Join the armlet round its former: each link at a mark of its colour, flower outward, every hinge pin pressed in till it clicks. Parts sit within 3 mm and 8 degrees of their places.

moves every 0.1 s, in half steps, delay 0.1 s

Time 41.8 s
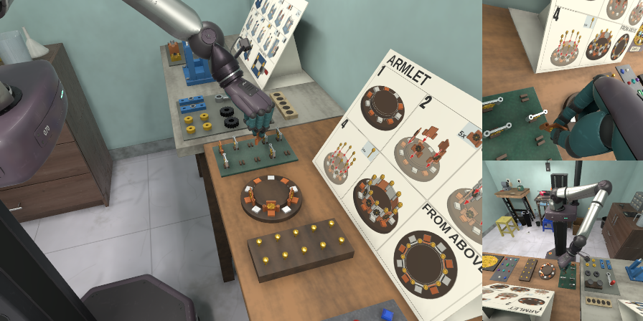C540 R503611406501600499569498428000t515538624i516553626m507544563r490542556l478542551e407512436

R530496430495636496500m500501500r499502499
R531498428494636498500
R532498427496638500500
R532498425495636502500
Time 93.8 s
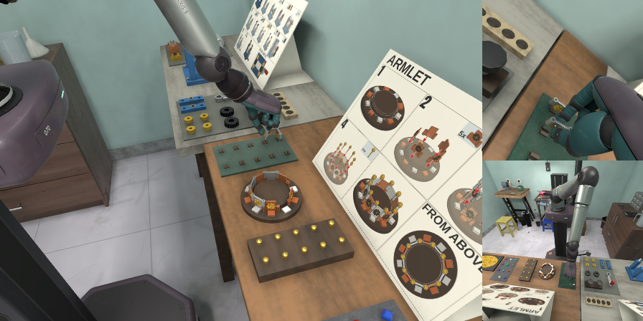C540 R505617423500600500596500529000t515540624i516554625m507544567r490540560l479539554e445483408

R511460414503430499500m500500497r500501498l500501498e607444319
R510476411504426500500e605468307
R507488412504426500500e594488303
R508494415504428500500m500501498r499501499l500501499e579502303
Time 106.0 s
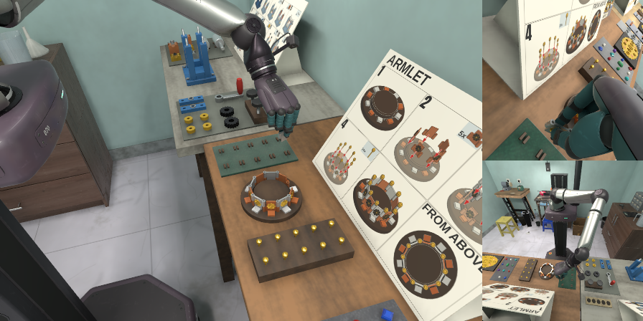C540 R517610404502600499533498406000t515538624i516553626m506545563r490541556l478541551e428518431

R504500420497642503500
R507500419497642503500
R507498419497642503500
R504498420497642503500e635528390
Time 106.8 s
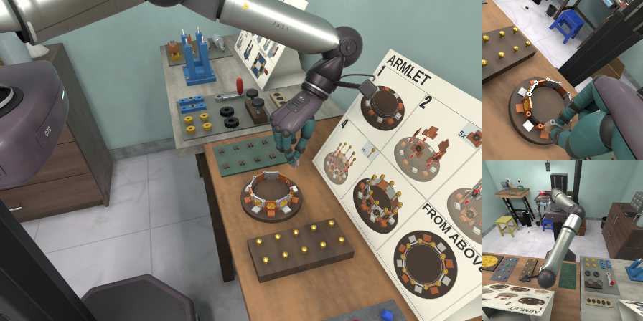C540 R519611381496600497407495463000t515538624i516553626m506545563r490543556l478542551e466526403

R498542478501536503500
R500534489
hold
hold
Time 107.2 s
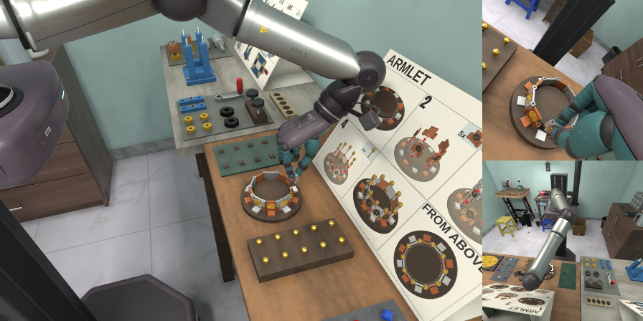C540 R519617377494600498402494484000t515538624i516553626m506545563r490543556l478542551e470530397

R499502497
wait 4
R497498497
R498498495t503511497i502489496
hold
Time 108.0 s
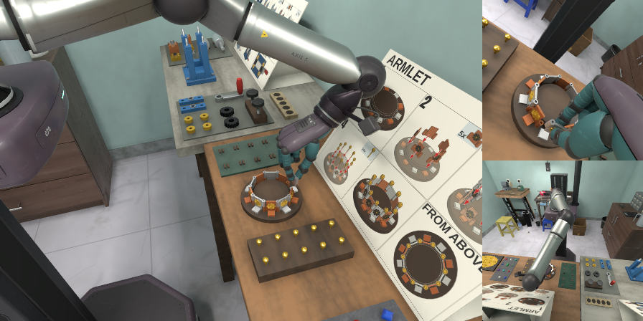C540 R519618377494600498402494484000t515538624i516553626m506545563r490543556l478542551e470530397

hold
hold
hold
R497502497501500498500
R494506498503498497500
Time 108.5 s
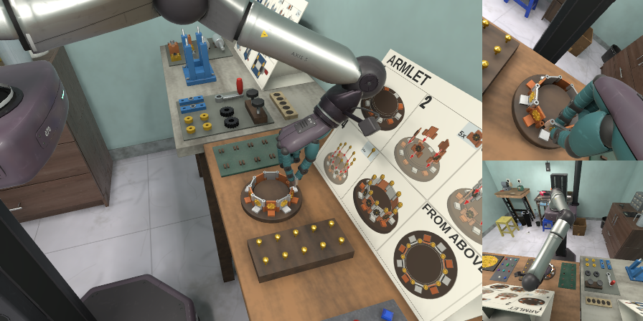C540 R519618377494600498402494484000t515538624i517553626m506545563r490543556l478542551e470530397

R494508498
R494508498
R495508496
R493508495
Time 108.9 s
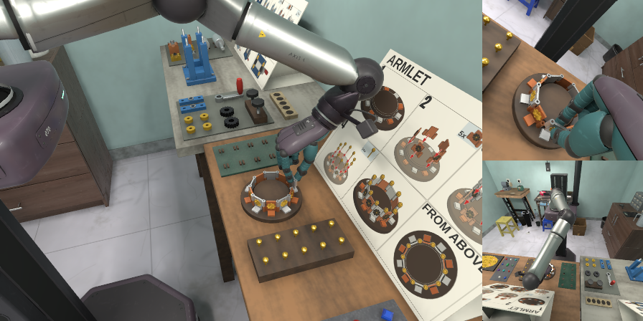C540 R518620377495600499402495483000t515538624i517553626m506545563r490543556l478542551e470530398

R491506496
R491506496
R493504497
R494504498
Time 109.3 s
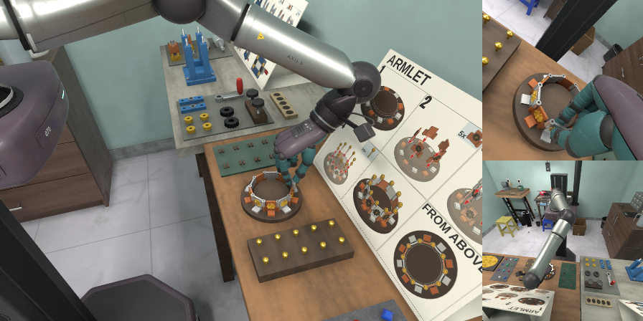C540 R517621377495600499402495483000t515538624i517553626m506545563r490543556l478542551e470530398

R494506498
R497508497
R497508497
R499508497
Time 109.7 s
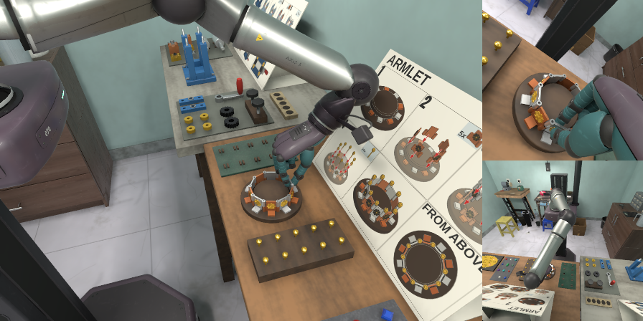C540 R517622377495600499402495483000t515538624i517553626m506545563r490543556l478542551e470531398

hold
hold
hold
R496502499t501505498i501494498
Rt500499500i500499500
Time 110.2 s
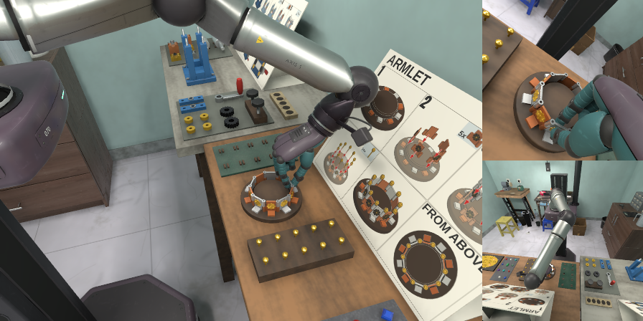C540 R517623377495600499402495483000t515538624i517553626m506545563r490543556l478542551e470531398

R494500498t500498500i500502500
R497500497t500497500i499504500
hold
hold
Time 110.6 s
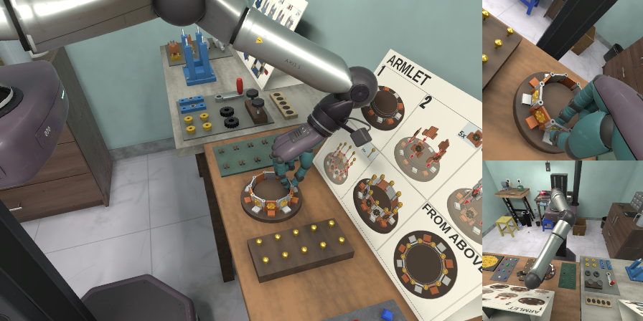C540 R516623377495600499402495483000t515535624i516555626m506545563r490543556l478542551e469531398

Rt500501500i500502500
Rt500497500i499508500m500500502r500499501l500499501
Rr500499502l500499504
Ri499505500m500499507r500498506l500499503
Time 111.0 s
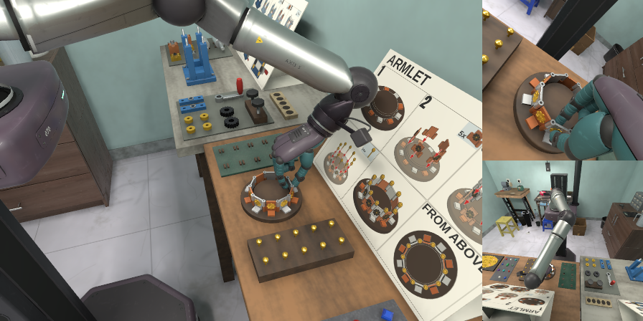C540 R516623376495600499402495483004t515534624i516560626m506545564r490542556l478541552e470531398

Ri500501500m500499504r500499504l501499505
Rt500497500i500502500m500499506l501499504
Ri500501500m500500505r500498503l501499504
Rm500500505r500498503l500500502
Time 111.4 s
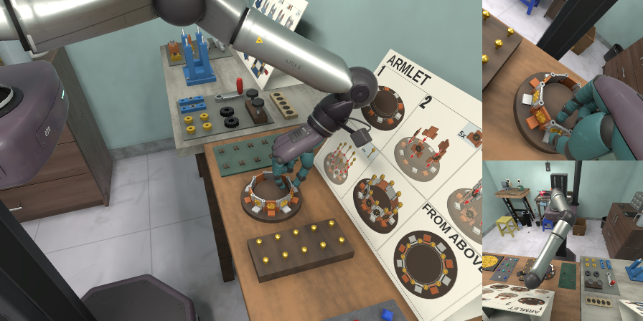C540 R516623376495600499402495483008t515530624i515564626m506543570r490541561l479539557e470531398

Rr500499503l500500502
R498496499
R498488499r500501501
R497478497r500501501
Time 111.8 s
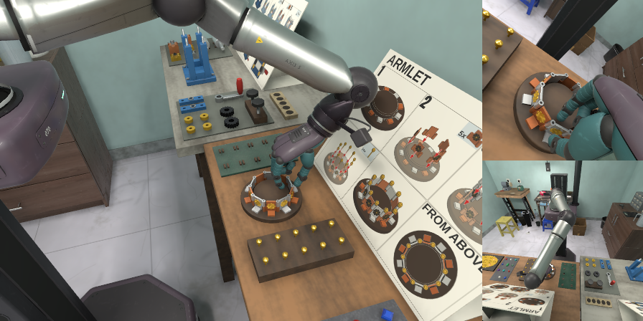C540 R516623376495600499402495483010t515529624i515565626m506543574r490539565l478539560e469531398

R494462489500498500500r500501501e488480514
R486450475503492499500
R473456444504482500500
R457472407507474499500
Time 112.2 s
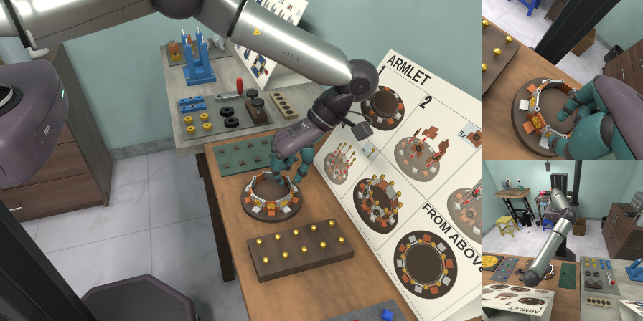C540 R515617374496600500402496480010t515529624i515565626m506543574r490540566l478539560e467526401

R441488373509464499500
R431496354511458500500
R430504353513456501500e493482506
R434510368511460500500
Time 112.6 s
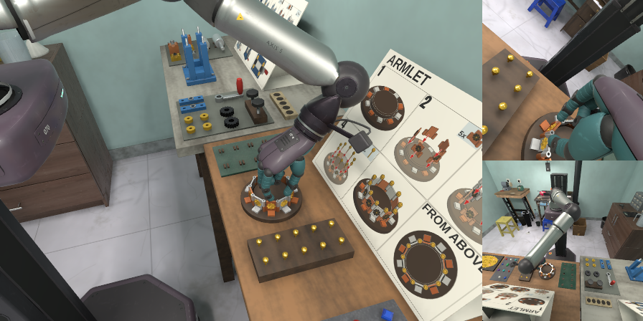C540 R506615355496600505408498462010t515529624i515565626m506543574r490540566l478539560e466521403

R451510401508470501500
R468508435504480501500
R484504465
hold
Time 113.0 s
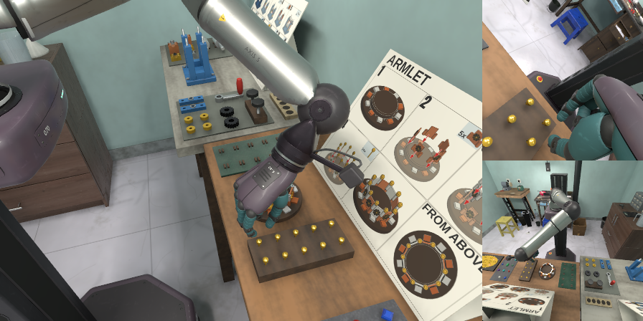C540 R499617340495599509415500447010t515529624i515565626m506543574r490540566l478539560e466520403

hold
hold
hold
R498508499
R498516499
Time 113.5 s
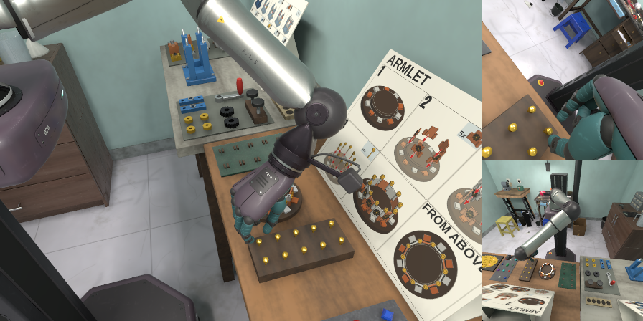C540 R498617339494599508416500446010t515529624i515565626m506543574r490540566l478539560e466521403

R497524501
R498524499
R498520499
R498516499
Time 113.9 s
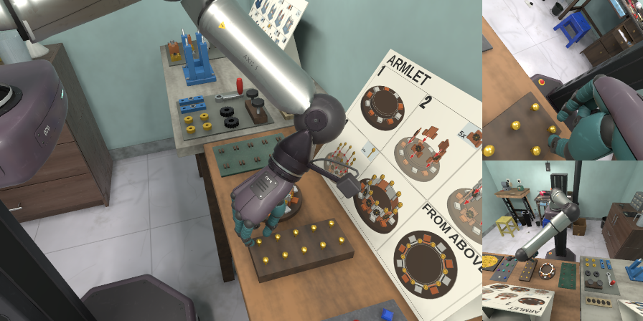C540 R498620340494599508416499446010t515529624i515565626m506543574r490540566l478539560e467523402

R498512499
Rt500504500i500494500
hold
Rt500504500i500493500
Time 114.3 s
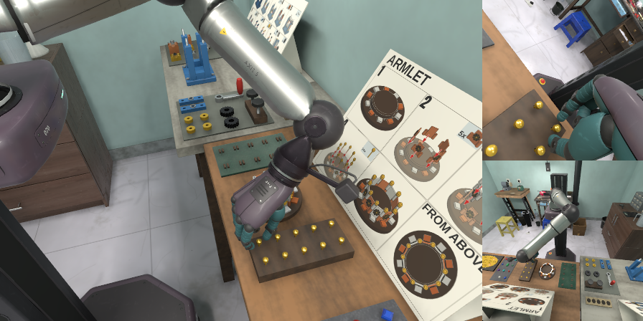C540 R498622340494599508416499446007t515531624i515562626m506543574r490540566l478539560e467524402

Rt500504500i501493500
Rt500504500i501493499
Rt500502500i500497499
Rt500505498i501493497m500500499l500500499
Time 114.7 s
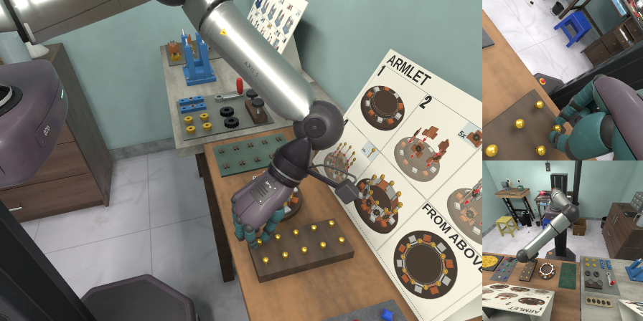C540 R498622340494599508416499446001t515534625i516556626m506543574r490540566l478539560e467524402

Rt501510497i502487496m500500497r500500497l501500497
R501498498t502514495i503483494
R501490498i503484494m500500497r500500497l501500497
R500476500m500500497r500500497l501500497
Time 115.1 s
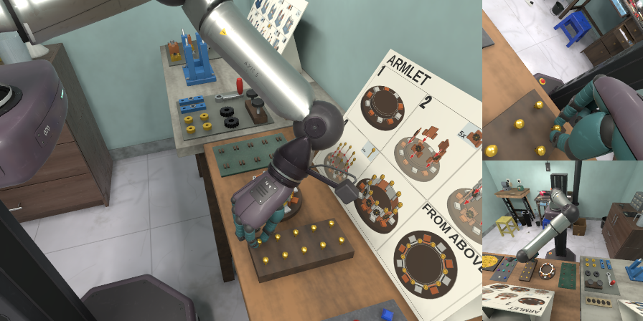C540 R498622339494599508416499446000t515535624i516555626m506543571r490540563l479539557e467524402

R501446503m500500497r500500497
R504422512m500500497r500500497l500500498
R515416538e476452523
R526428569m500500497r500501497l500500498e472464527
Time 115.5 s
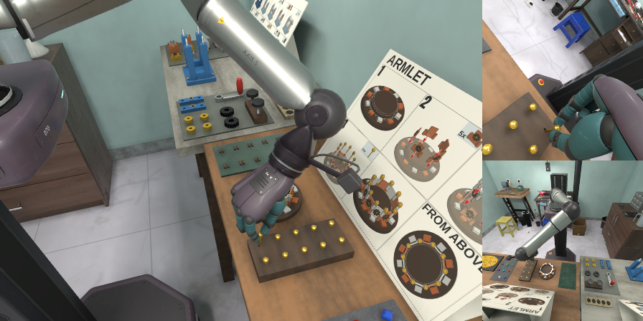C540 R499614341494599508416500446000t515535624i517555626m506544568r490540560l479539554e465517404

R542454605e474486528
R555476632m500500497l500501498
R560490647m500501498r499501499
R558498646
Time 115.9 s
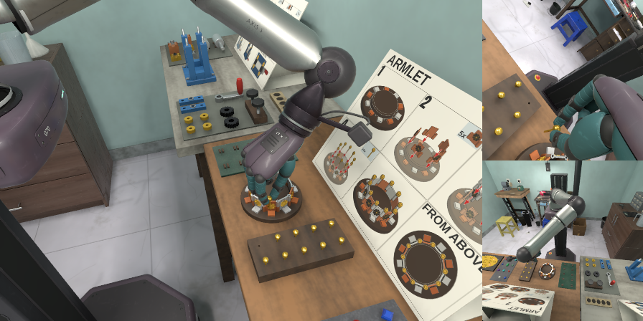C540 R506607358494600508416500446000t515535624i517555626m506544564r491541557l479540552e461516408

R548504623
R534510591503500499500m500501499r500501499l500501499
R521516554
R509516525
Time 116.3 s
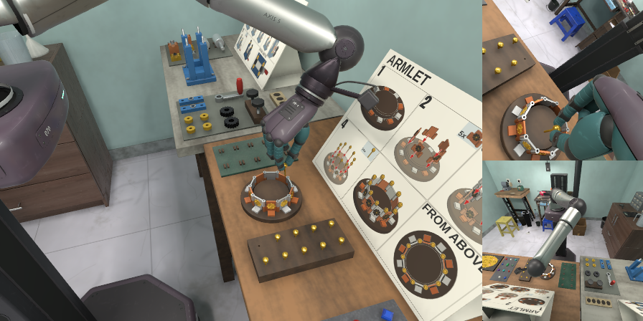C540 R514607377494600508416499446000t515535624i517555626m506545563r490542556l478541551e461519408

R503512510
hold
hold
hold
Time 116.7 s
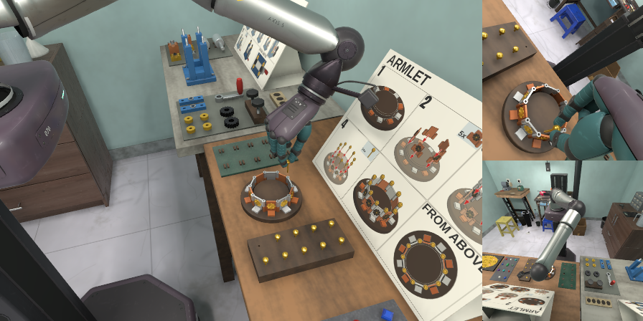C540 R515609380495599509416500446000t515535624i517555626m506545563r490542556l478541551e462520408

hold
R499504497
R500508500
R500512500
R500514500
